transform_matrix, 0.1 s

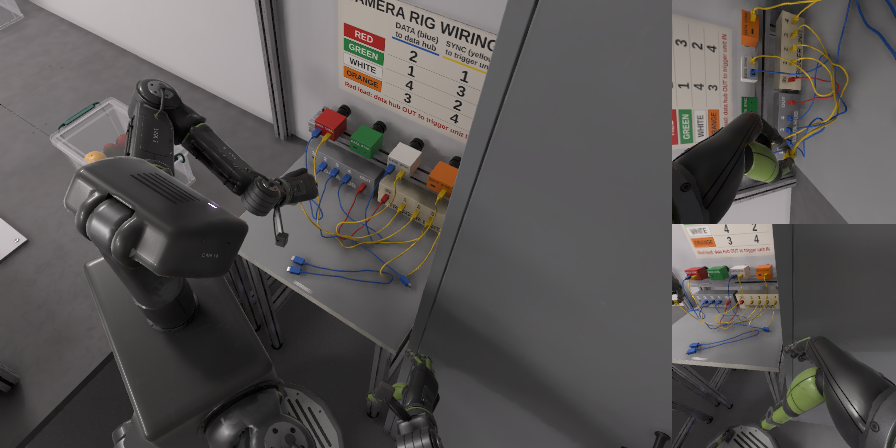R 312 -144 135, -14 61 -78, 98 22 0, 96, tips 15 -12 123, 21 106 124, 4 106 125, -13 107 122, -28 104 102. L 379 354 142, 12 61 -78, -98 20 1, 0, tips 15 -36 124, 17 -56 126, 6 -45 63, -10 -43 56, -22 -42 51. Base. Camera 61 -356 1085, 30 50 -81, 85 -53 -1
right matrix: -0.166 0.976 -0.140 0.312 0.761 0.217 0.611 -0.144 0.627 -0.005 -0.779 0.135; gripper: 0.096; thumb: 0.015 -0.012 0.123; index: 0.021 0.106 0.124; middle: 0.004 0.106 0.125; ring: -0.013 0.107 0.122; little: -0.028 0.104 0.102
left matrix: -0.163 -0.979 0.120 0.379 -0.766 0.202 0.610 0.354 -0.622 0.007 -0.783 0.142; gripper: 0.000; thumb: 0.015 -0.036 0.124; index: 0.017 -0.056 0.126; middle: 0.006 -0.045 0.063; ring: -0.010 -0.043 0.056; little: -0.022 -0.042 0.051
base: 0.000 0.000 0.000

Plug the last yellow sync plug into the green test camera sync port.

right matrix: -0.166 0.976 -0.139 0.312 0.761 0.217 0.611 -0.145 0.627 -0.004 -0.779 0.135
left matrix: -0.358 -0.891 0.277 0.416 -0.701 0.453 0.551 0.344 -0.617 0.003 -0.787 0.157; thumb: 0.018 -0.060 0.114; index: 0.021 -0.031 0.114; middle: 0.006 -0.044 0.063; little: -0.021 -0.042 0.051
